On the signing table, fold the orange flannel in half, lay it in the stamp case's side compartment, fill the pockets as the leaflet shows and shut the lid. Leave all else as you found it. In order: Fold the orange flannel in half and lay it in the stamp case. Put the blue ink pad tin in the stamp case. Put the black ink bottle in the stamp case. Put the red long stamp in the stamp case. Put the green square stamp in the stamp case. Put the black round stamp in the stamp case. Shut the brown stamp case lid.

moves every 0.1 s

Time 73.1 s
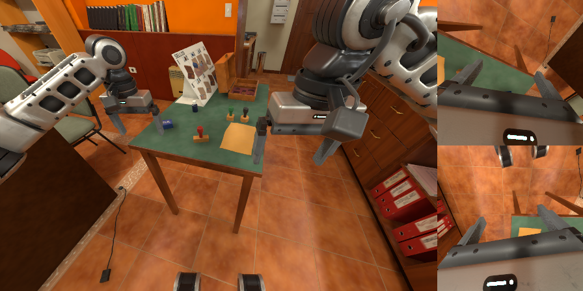C543 R533557298500600500400500502110e598533293 L440573342500600500400500502110e399548291

hold
B500500498
B500500492
B500500483
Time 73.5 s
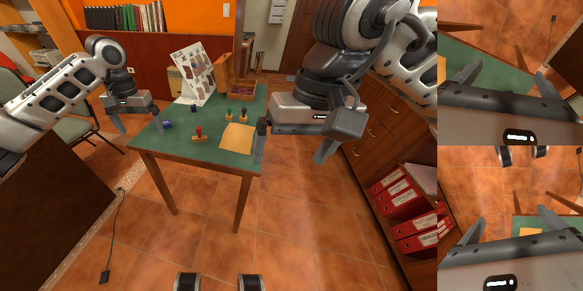C543 R534557298500600500400500502110e598533293 L440573342500600500400500502110e398548290

B500500474
L501500500 B500500466
R501500500 B500500459
B500500451
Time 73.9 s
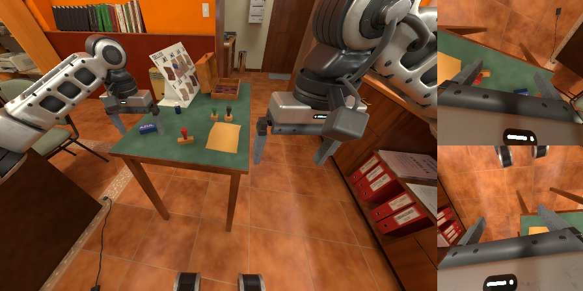C543 R534557298500600500400500502110e597533294 L440573342500600500400500502110e398548289

L501500501 B500500444
B500500438
B500500434
B500500429
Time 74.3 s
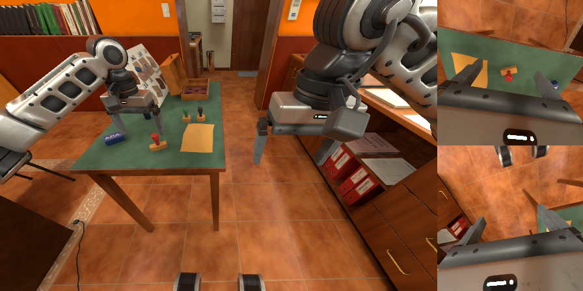C543 R534557298500600500400500502110e596533295 L440574342500600500400500502110e397548288

B500500425
B500500421
B500500419
B500500418
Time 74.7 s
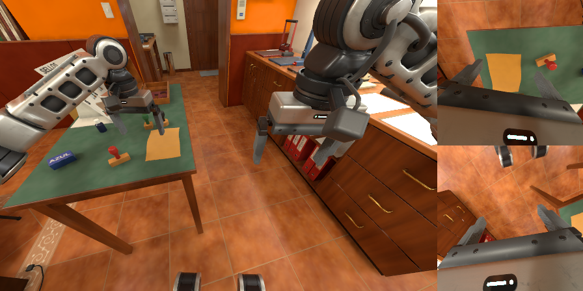C543 R534557298500600500400500502110e596533295 L440574342500600500400500502110e397548288

B500500418
R500500499 B500500418
B500500420
B500500422
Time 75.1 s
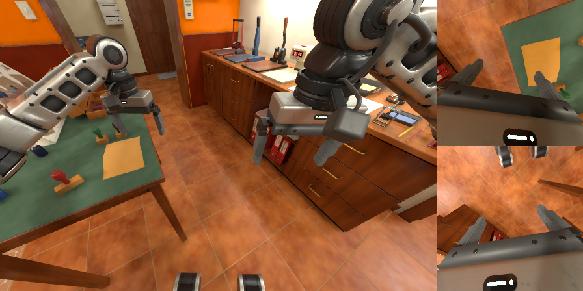C543 R534557298500600500400500502110e596533295 L440573342500600500400500502110e397548288

B500500426
B500500430
B500500434
B500500439
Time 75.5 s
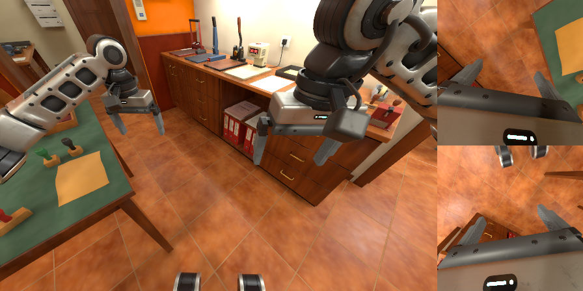C543 R534557298500600500400500502110e597533295 L440573342500600500400500502110e397548288

B500500446
B500500453
B500500460
B500500468
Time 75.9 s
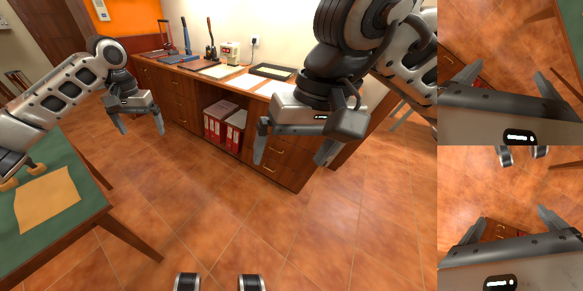C543 R534557298500600500400500502110e597533294 L440573342500600500400500502110e398548290

L499500499 B500500476
R499500501 B500500484
hold
L499500500 B504500499
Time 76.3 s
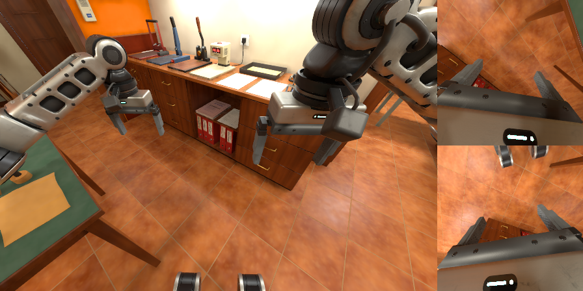C543 R533557298500600500400500502110e598533292 L440573342500600500400500502110e399548291

B513500500
B524500499
B535500499
B544500499
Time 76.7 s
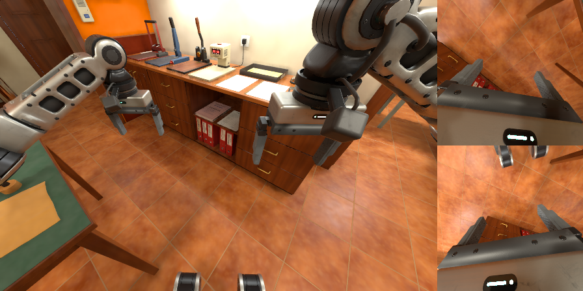C543 R534557299500600500400500502110e598533290 L440573342500600500400500502110e399548288

B552500499
B558500499
B562500499
B565500499
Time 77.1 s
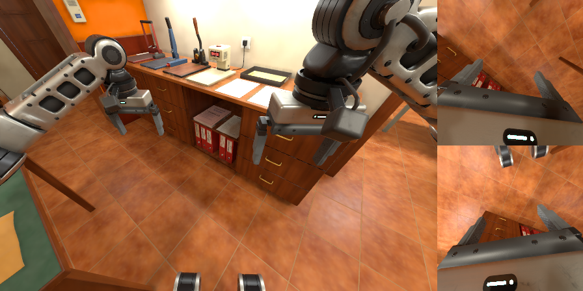C543 R534557298500600500400500502110e598533289 L440573342500600500400500502110e399548287

B567500499
B567500499
B564500499
B560500499
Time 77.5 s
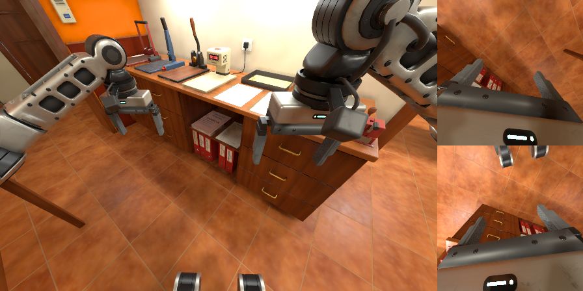C543 R534557298500600500400500502110e598533289 L440574342500600500400500502110e399548287

B554500499
B547500499
B539500499
B529500499
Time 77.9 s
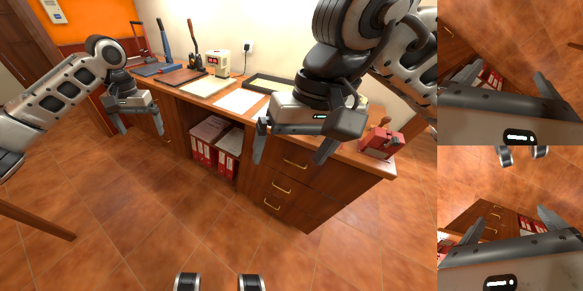C543 R534557298500600500400500502110e598533291 L440574342500600500400500502110e399548289

B518500500
B508500500
B504500504
B508500513
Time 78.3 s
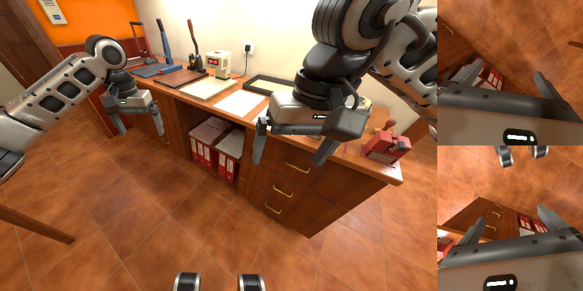C543 R533557299500600500400500502110e598534292 L440573342500600500400500502110e399548291

B516500524
L499501501 B524500534
R499500501 B531501542
B536502551
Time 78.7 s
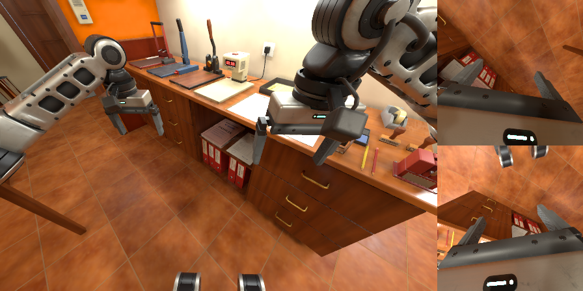C543 R533557299500600500400500502110e599533289 L440573342500600500400500502110e400548291

L499501500 B541502558
B545503565
B549503571
B552504575
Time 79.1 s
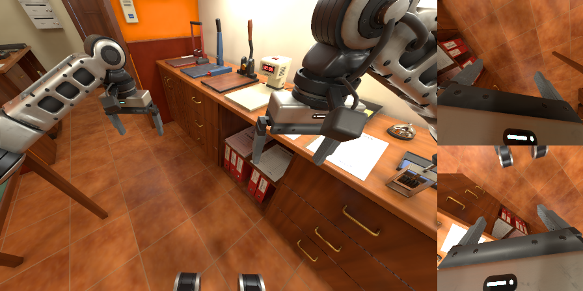C543 R533557298500600500400500502110e600533287 L440573342500600500400500502110e400548290

L499500500 B554504578
B555504579
R499500500 B555504580
B555504579
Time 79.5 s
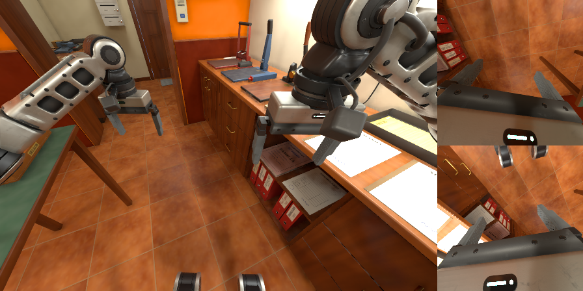C543 R533557298500600500400500502110e600533287 L440573342500600500400500502110e400548290

B553504577
B550503573
B547503568
B543503562
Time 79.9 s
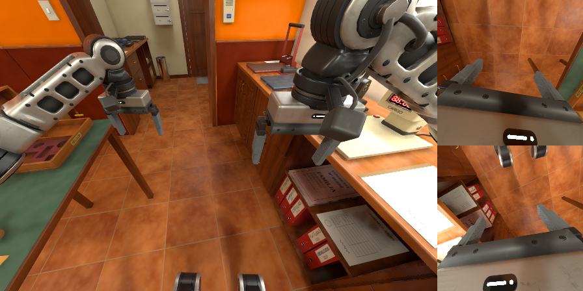C543 R533557298500600500400500502110e599533288 L440573342500600500400500502110e400548290

B538502556
L500500500 B533501548
R501500499 B527501539
L501500500 B520501529
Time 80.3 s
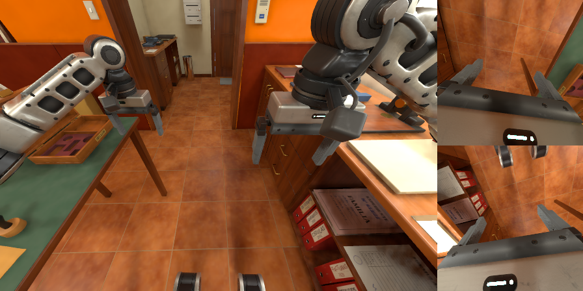C543 R533557298500600500400500502110e599533290 L440574342500600500400500502110e399548290

B513500519
L501499499 B507500509
R501500499 L502499500
hold
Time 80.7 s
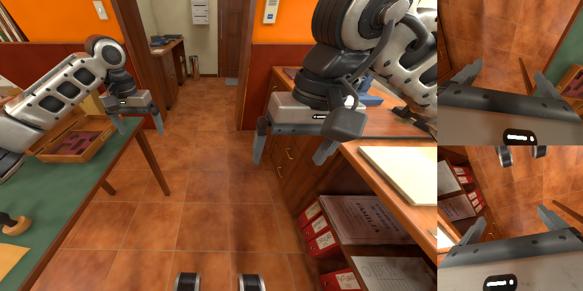C543 R533557298500600500400500502110e598533293 L440573342500600500400500502110e399548290

hold
hold
hold
B501500500
B508500500
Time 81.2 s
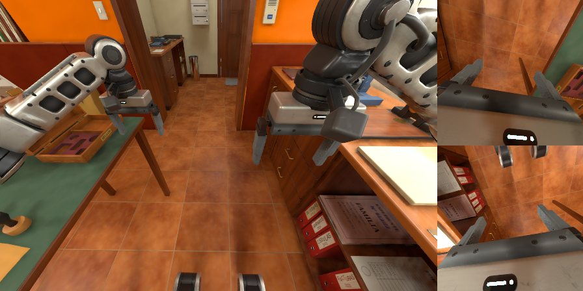C543 R533557298500600500400500502110e598534293 L440573342500600500400500502110e399548291

B520500500
B533500500
B543500500
B552500500
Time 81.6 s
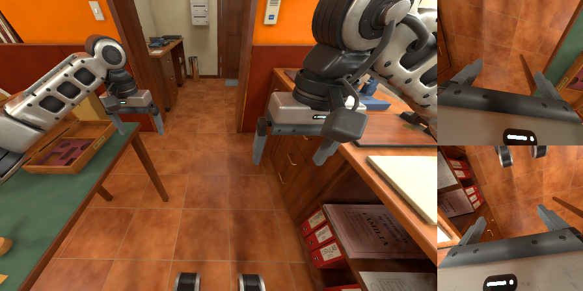C543 R533557298500600500400500502110e598534290 L440573342500600500400500502110e399548288

B558500499
B563500499
B565500500
B564500500
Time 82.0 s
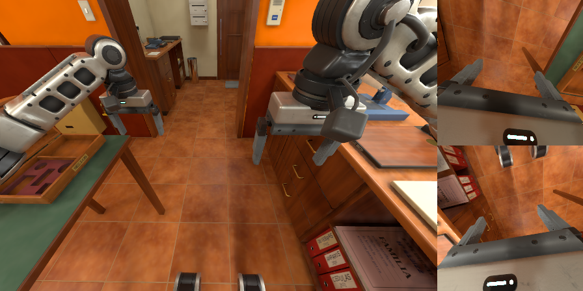C543 R533557298500600500400500502110e598533289 L440573342500600500400500502110e399548287

B561500500
B555500499
B547500499
B538500500
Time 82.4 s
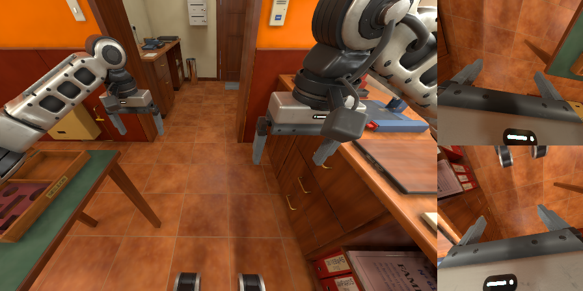C543 R533557298500600500400500502110e598533290 L440574342500600500400500502110e399548288

B527500500
B515500500
B504500501
B500500507
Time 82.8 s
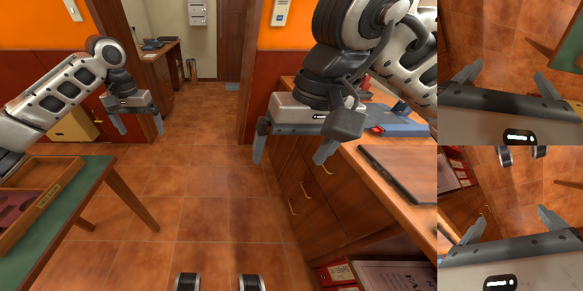C543 R533557298500600500400500502110e598533293 L440573342500600500400500502110e399548291

B501500514
B503500522
B505500530
L499500499 B506500538
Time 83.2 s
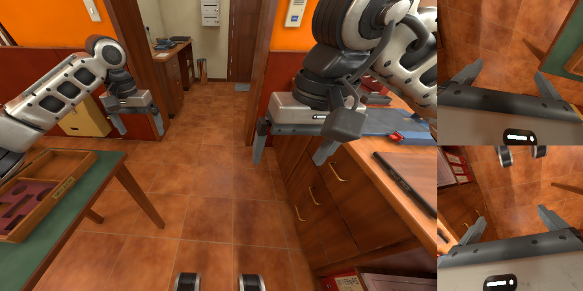C543 R533557298500600500400500502110e599534291 L440573342500600500400500502110e400548292

R499500500 B506500545
B507500551
B508500557
R500500501 B508501562
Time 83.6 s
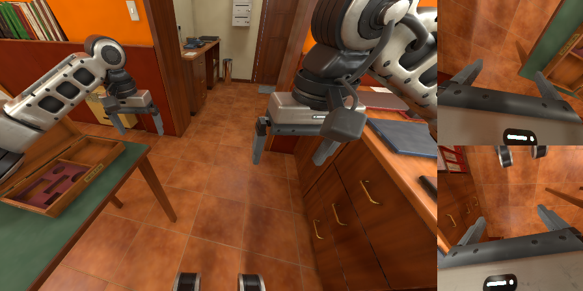C543 R533557298500600500400500502110e600533290 L440573342500600500400500502110e400548292

L499500500 B508501567
B509501572
B510500576
B511501579
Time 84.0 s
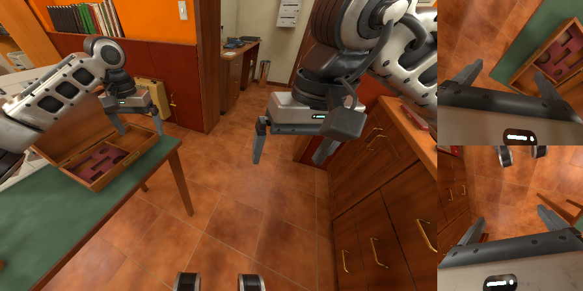C543 R533557299500600500400500502110e600533289 L440573342500600500400500502110e400548293

B511501581
R499500500 B510501582
B510501583
B511501583
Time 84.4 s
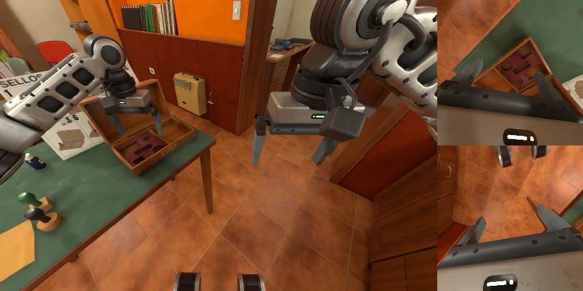C543 R533557299500600500400500502110e600533289 L440573342500600500400500502110e401548293

B511500582
B510500580
B510501578
B510501575
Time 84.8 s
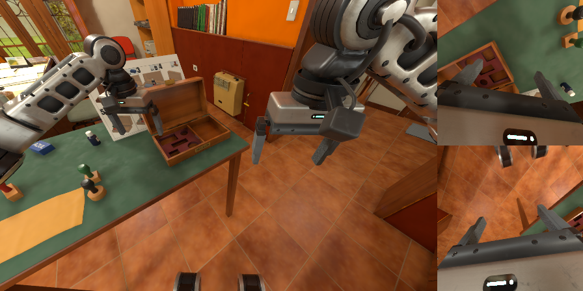C543 R533557299500600500400500502110e600533289 L440573342500600500400500502110e401548293

B509501571
B508501567
B508500562
B508500556
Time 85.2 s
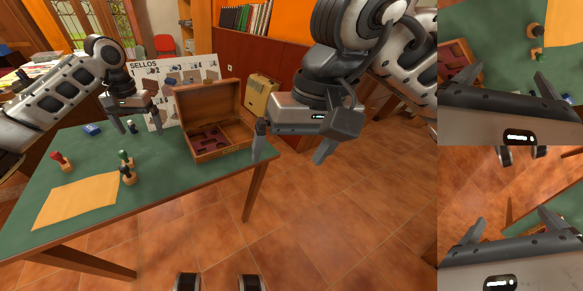C543 R533557299500600500400500502110e599533290 L440573342500600500400500502110e400548292

R501500500 B507500549
B505500543
B504500536
L501500500 B504500529
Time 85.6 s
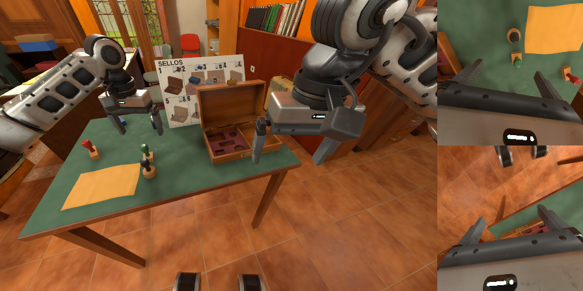C543 R533557299500600500400500502110e599533292 L440573342500600500400500502110e399548291

B503500521
B502500513
R501500499 L501499500 B502500505
B509500501
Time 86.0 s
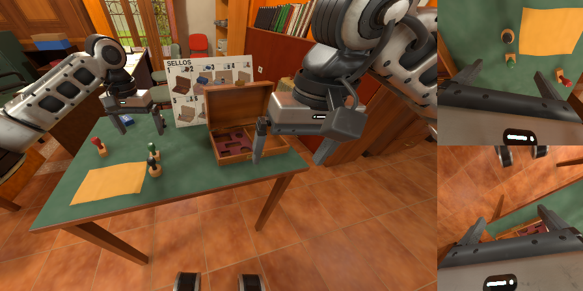C543 R533557298500600500400500502110e598533293 L440573342500600500400500502110e399548290

B523500500
B539500500
B550500501
B553500501
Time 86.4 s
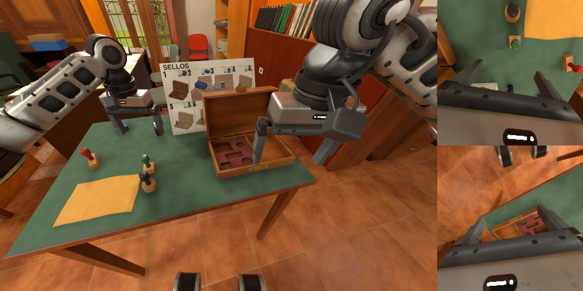C543 R533557298500600500400500502110e598533289 L440573342500600500400500502110e399548288

B550500501
B540500501
B526500501
hold
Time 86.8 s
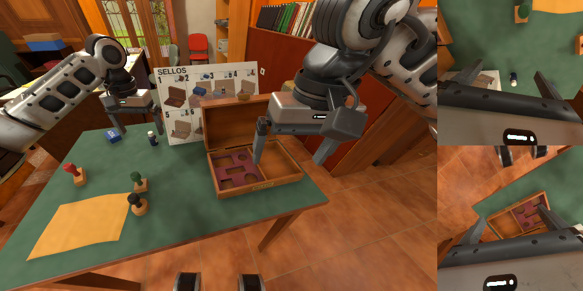C543 R533557298500600500400500502110e598533292 L440573342500600500400500502110e399548290

hold
R500498500 B500500500
R501495508502499500500e502491499 Le500500500
R502490518504498500500e503482497
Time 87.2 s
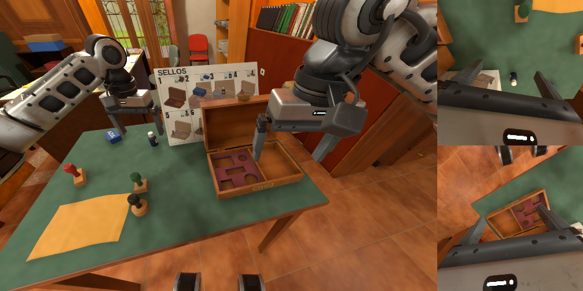C543 R534555301500600502400500501110e598532292 L440574342500600500400500502110e399548290

R502483526506497500500e504476496
R501479534507496500500e502472496
R502479540508496500500e501471495
R503480541509496500500e500474495
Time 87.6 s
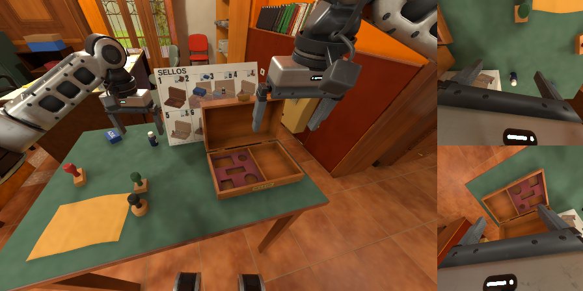C543 R535547316500599512400500496110e599521291 L440573342500600500400500502110e399548291

R501482538509496501500e499477495
R498485536508496501500e497476495
R497489536508496501500e494481498
R497492537508497501500e493491502
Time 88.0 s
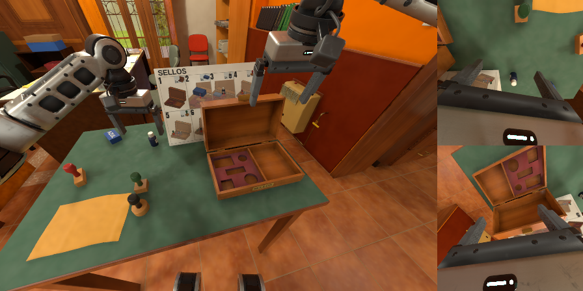C543 R534541332497597524401500490110e598511289 L440573342500600500400500502110e399548291

R496495538508497501500
R495497539508497501500
R494499539508497501500
R492500539508497501500
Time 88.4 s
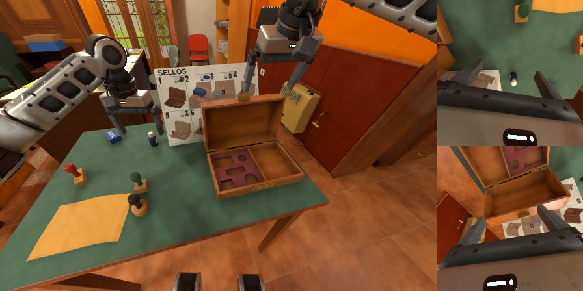C543 R532539349495594534401500485110e593511292 L440573342500600500400500502110e399548291

R491500538507497501500
R491500538507497501500
R492499539507497501500
R492499540507497501500
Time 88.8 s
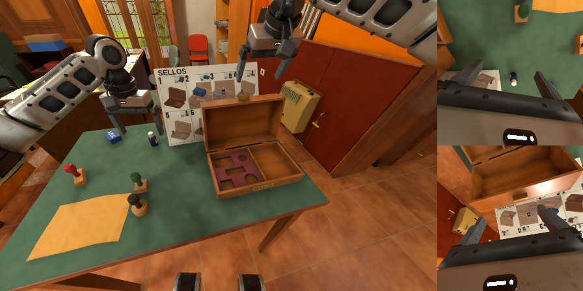C543 R529539366492590543402501481110e586512296 L440573342500600500400500502110e399548291

R492499541507497502500
R492499542507497502500
R492499543506498502500
R491499542506498502500
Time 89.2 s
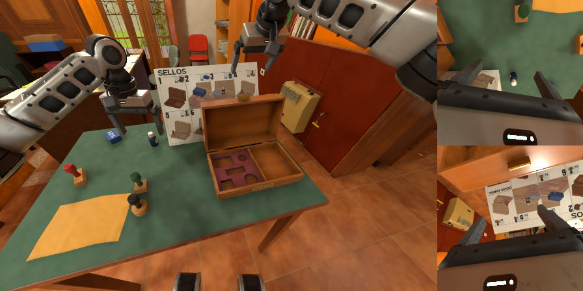C543 R526538384488586550403500477110e575513301 L440573342500600500400500502110e399548291

R492500534505498501500
R494501524504499501500
R496501512
hold
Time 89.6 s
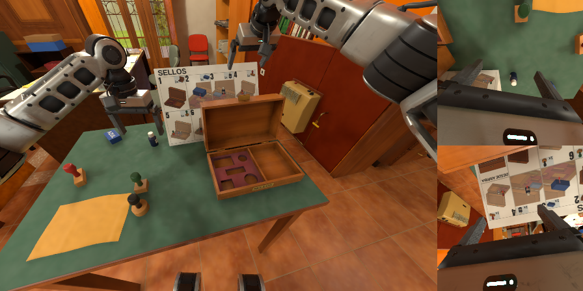C543 R524538393487583554403500476110e565514303 L440573342500600500400500502110e399548291

hold
hold
R503501492499500500500 L499501497500499500497
R507500481498500500500 L498502493500499500491e493497495
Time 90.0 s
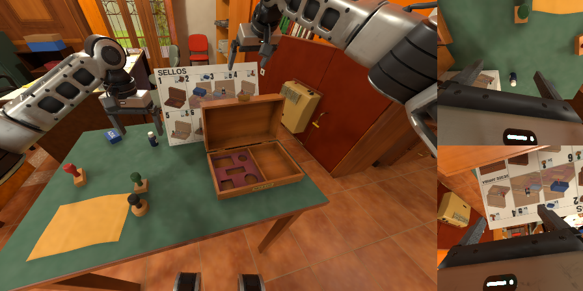C543 R525538390487584553403500476110e567514303 L440574341500600500400500501101e399548290

R513500471497500499500 L497502487500498500500e487493491
R516500464496500499500 L496502483500497500494e484491488
R516501460496500499500 L495503483500497500500e484491487
R515501460496499499500 L495504483500498500494e486493487
